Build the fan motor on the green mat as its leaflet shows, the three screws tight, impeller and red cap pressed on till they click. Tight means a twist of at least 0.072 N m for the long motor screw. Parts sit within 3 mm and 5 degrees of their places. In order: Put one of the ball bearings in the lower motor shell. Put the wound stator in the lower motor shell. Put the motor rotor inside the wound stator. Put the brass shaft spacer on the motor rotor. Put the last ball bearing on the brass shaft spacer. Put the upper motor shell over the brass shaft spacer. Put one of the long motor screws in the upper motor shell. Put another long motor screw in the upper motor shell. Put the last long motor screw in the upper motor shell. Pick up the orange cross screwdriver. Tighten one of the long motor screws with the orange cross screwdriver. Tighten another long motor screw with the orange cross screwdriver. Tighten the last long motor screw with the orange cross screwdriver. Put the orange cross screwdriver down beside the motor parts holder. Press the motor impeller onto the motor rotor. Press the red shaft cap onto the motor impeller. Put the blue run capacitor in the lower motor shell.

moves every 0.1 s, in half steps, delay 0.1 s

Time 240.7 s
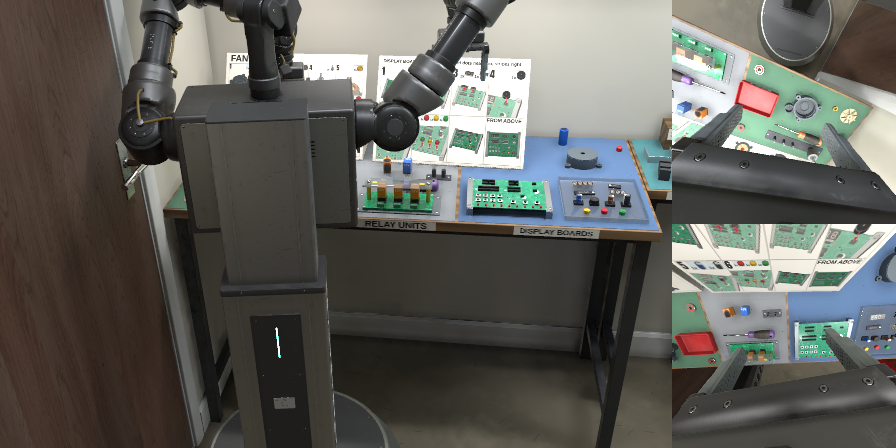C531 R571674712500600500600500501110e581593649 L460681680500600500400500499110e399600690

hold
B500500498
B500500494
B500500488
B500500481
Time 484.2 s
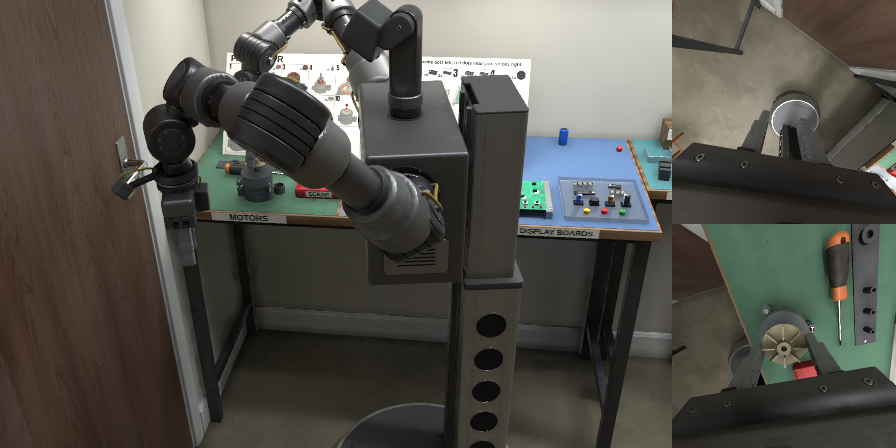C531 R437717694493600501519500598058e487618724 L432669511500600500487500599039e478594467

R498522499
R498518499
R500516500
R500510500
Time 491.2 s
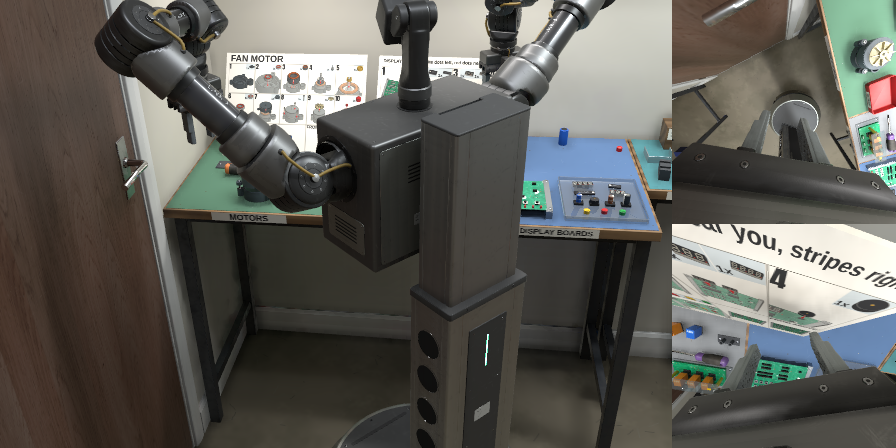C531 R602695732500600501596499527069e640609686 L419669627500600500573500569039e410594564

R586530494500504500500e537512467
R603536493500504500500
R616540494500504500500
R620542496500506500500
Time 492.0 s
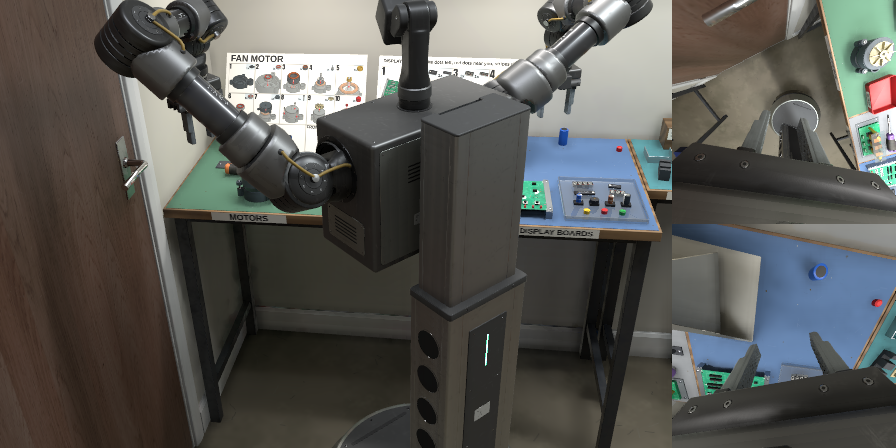C531 R642709731500600500598500521069e654617674 L419669626500600500573500569039e410594564

R616544522
R612544524501504498500
R614540525501506498500
R614538528501506498500
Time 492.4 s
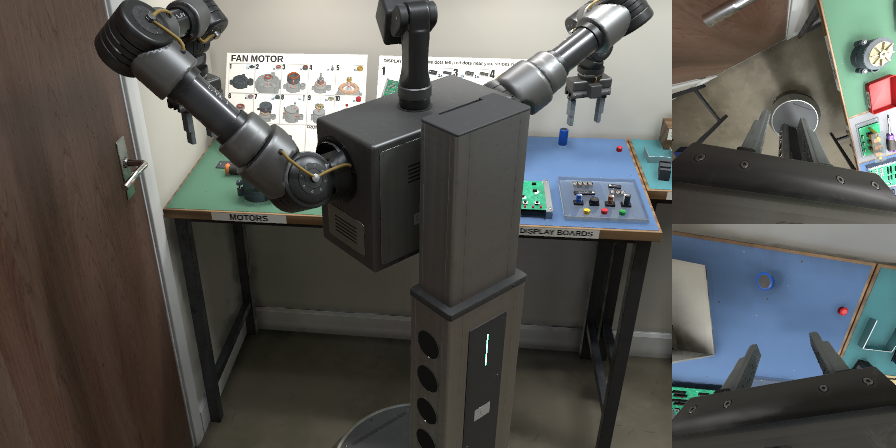C531 R664718735500600500598500519069e656623677 L419669627500600500573500569039e410594563

R614540533501506498500
R608546534500506500500
R577550524
R542548512
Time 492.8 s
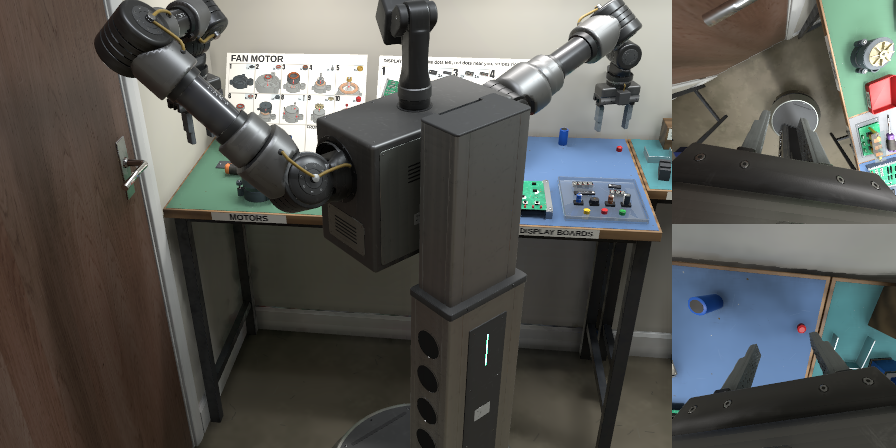C531 R686726741499600500599501515069e655634687 L419669626500600500573500569039e410594563

R513532506
R503514502
hold
R500502500501500498500
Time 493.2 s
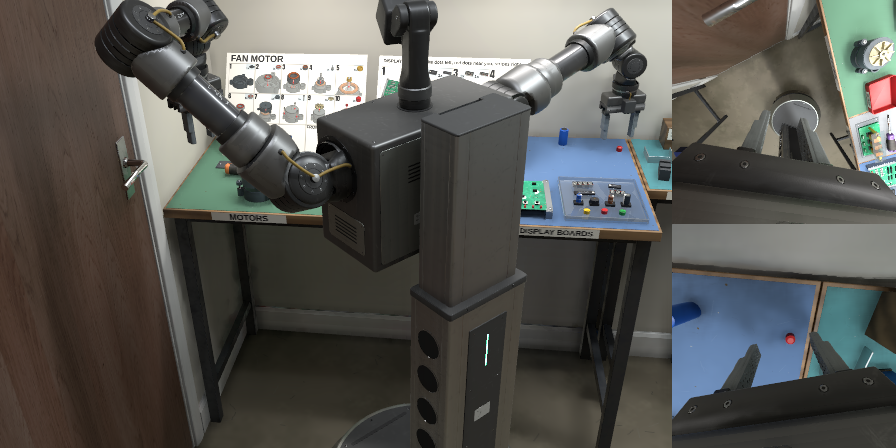C531 R689732742499600500599501514069e654642691 L419669626500600500573500569039e410594564

hold
R500500500
hold
R500498500
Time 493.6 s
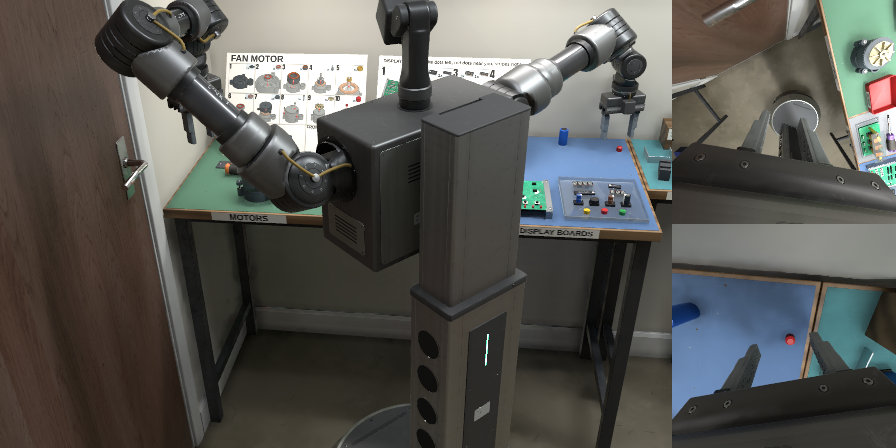C531 R689732742500600500599500514069e655642691 L419669627500600500573500569039e410594564

R501502498500500500463
R506518494
R512534488
R511540490500502500500
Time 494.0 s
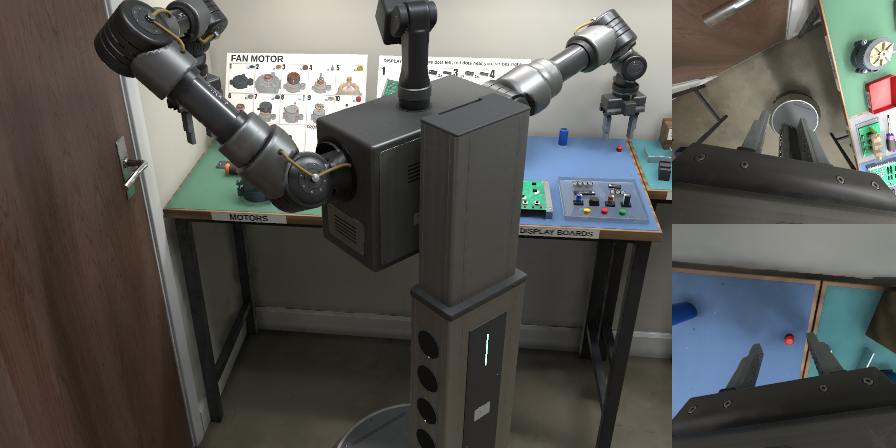C531 R690734741500600500599500514054e655643691 L419669626500600500573500569039e410594564

R509534494
R504524498
R501514498
hold
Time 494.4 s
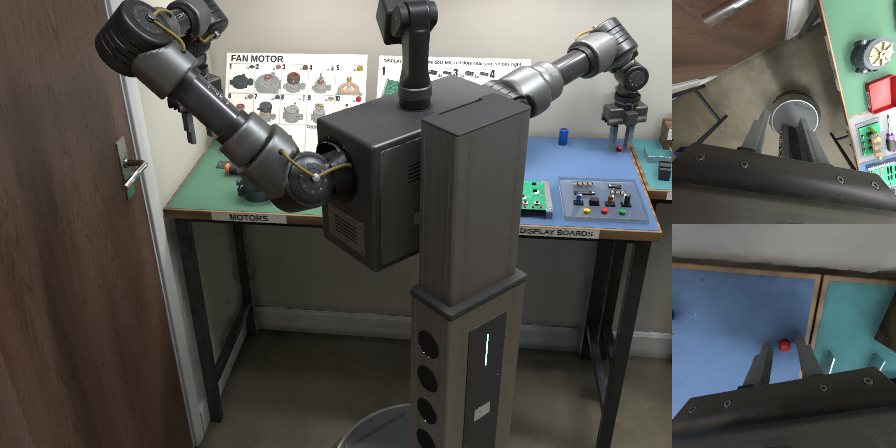C531 R691740740500600500599500514032e656647691 L419669627500600500573500569039e410594564

hold
hold
R500500500
R500500500500500500475
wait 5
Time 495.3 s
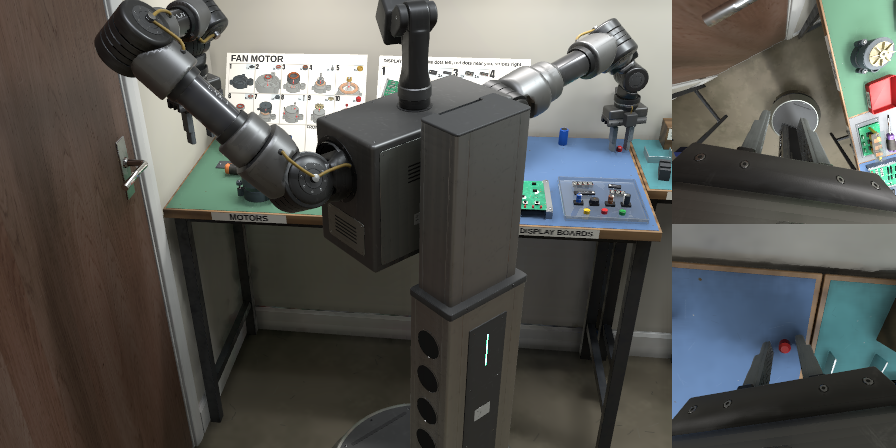C531 R691741740500600500599500514032e656648691 L419669627500600500573500569039e410594564

hold
hold
hold
hold
R498480499
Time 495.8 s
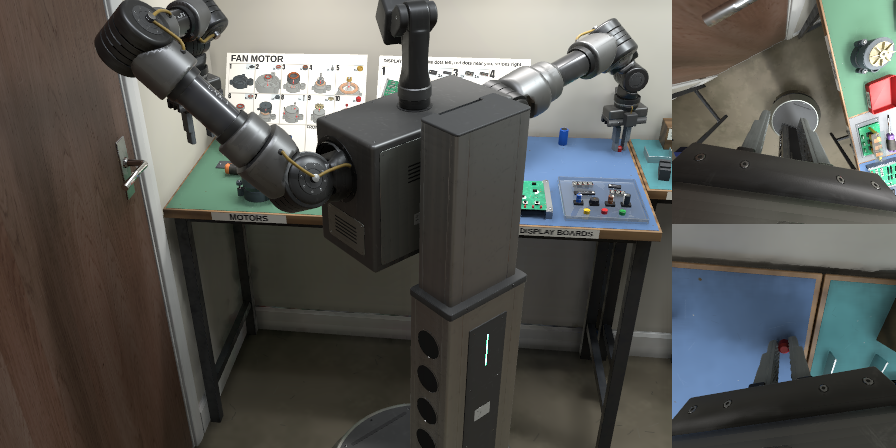C531 R691741740500600500599500514015e656648691 L419669627500600500573500569039e410594564

R493462496
R467446484500496500500e506432468
R438446467500494500500
R417452456500492500500
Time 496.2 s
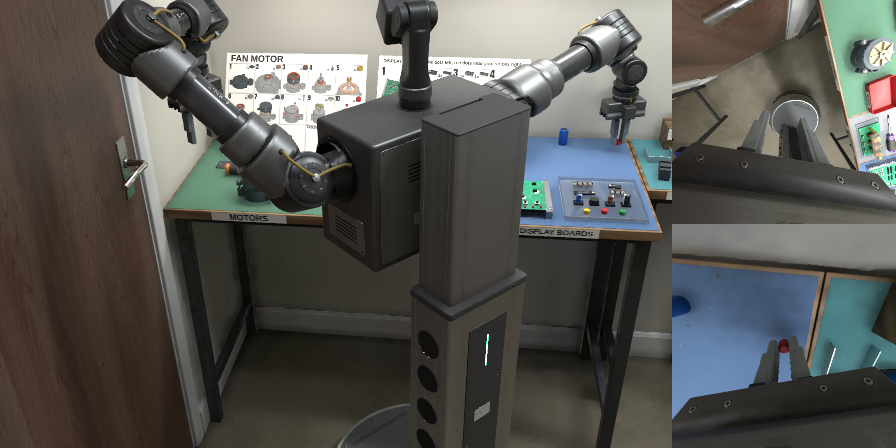C531 R687734739500600500599500515015e656642688 L419669627500600500573500569039e410594564

R407464449499492502500
R400474448499492502500
R399478450499492502500
R398478451499492502500
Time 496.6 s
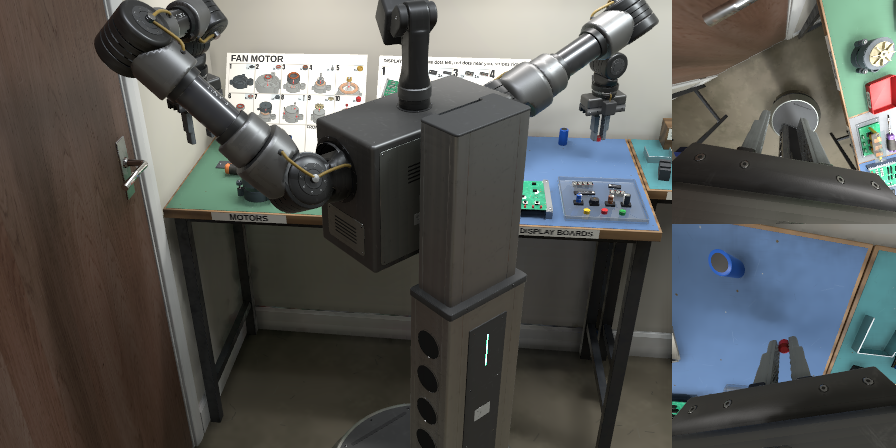C531 R669727729501600500598499520015e659628675 L419669626500600500573500569039e410594564

R398474456499492502500
R392474462499490502500
R387474470499490502500
R388476480499492502500
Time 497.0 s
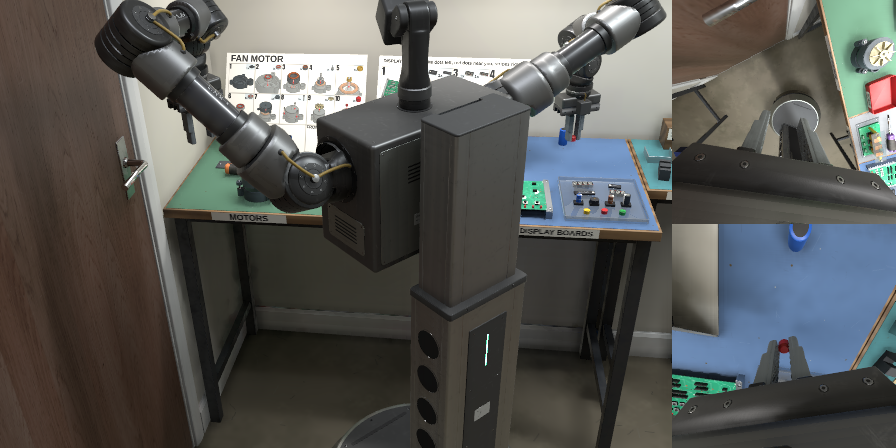C531 R648722721501600501597499526015e660622668 L419669626500600500573500569039e410594564

R387474489499492502500
R385476500499492502500e479498541
R384476508498492499500
R385476518498492499500
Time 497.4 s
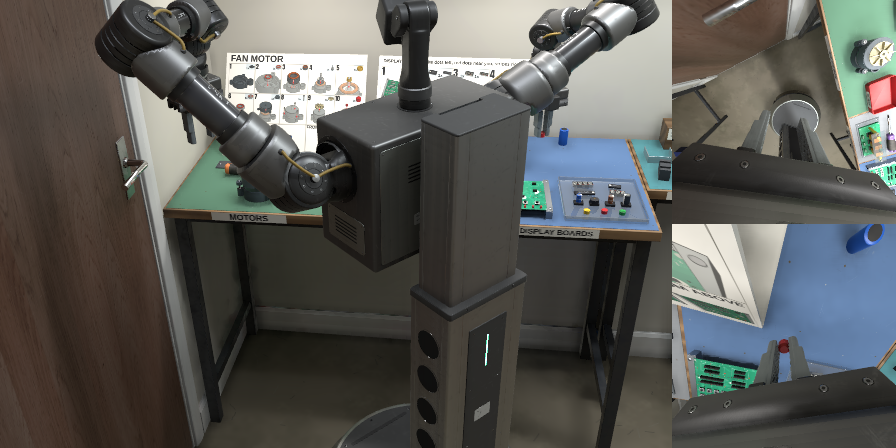C531 R626717719500600500595499531015e658620672 L419669626500600500573500569039e410594564

R385476526499492502500
R388478529499492502500e449504574
R390478533501492503500e433484571
R393476537502492501500
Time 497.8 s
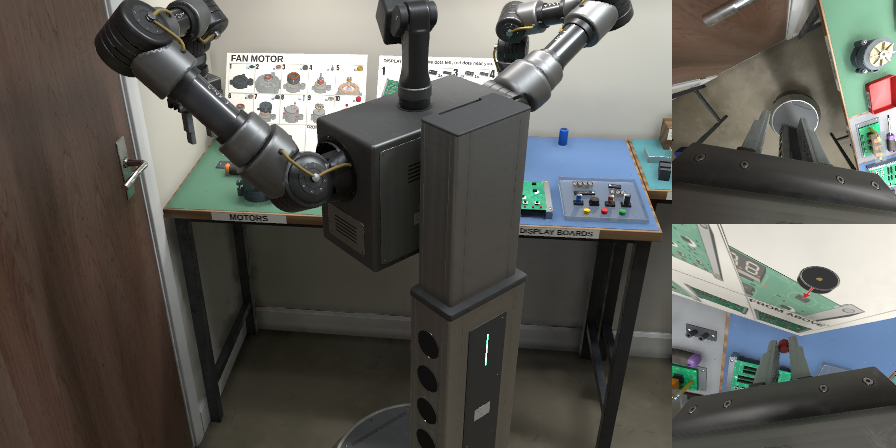C531 R604712724501600500593499536015e650622686 L419669627500600500573500569039e410594564

R393474540501492503500
R395478541499490502500
R400482537499490502500
R424502528
